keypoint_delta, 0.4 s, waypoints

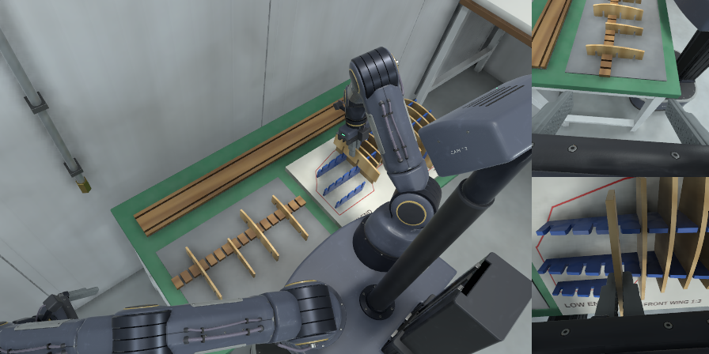R 357 1083 843, 15 97 -21, 79 1 61, 5. L -322 980 269, 61 64 46, 61 0 -79, 110. Base. Camera 1191, 5 83 56, 100 -5 0

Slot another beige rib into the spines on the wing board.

R500510500504500503496500497 L500500500 B500500500
